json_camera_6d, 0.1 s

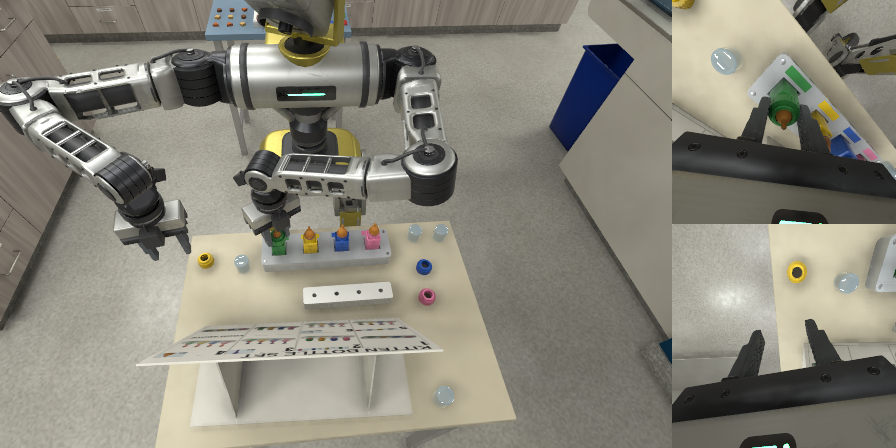R -334 53 730, -2 59 81, 96 -20 17, 52. L -135 27 825, -2 59 81, 80 -47 37, 35. Base. Camera 1614, 2 -59 -81
{"right": {"position": [-0.334, 0.053, 0.730], "rotation": [-0.262, -0.784, 0.563, 0.965, -0.199, 0.173], "gripper": 0.052}, "left": {"position": [-0.135, 0.027, 0.825], "rotation": [-0.597, -0.657, 0.460, 0.802, -0.472, 0.366], "gripper": 0.035}, "base": [0.000, 0.000, 0.000]}

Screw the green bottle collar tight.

{"right": {"position": [-0.334, 0.054, 0.730], "rotation": [-0.262, -0.784, 0.562, 0.965, -0.199, 0.173], "gripper": 0.052}, "left": {"position": [-0.135, 0.028, 0.825], "rotation": [-0.153, -0.799, 0.582, 0.988, -0.111, 0.108], "gripper": 0.026}, "base": [0.000, 0.000, 0.000]}
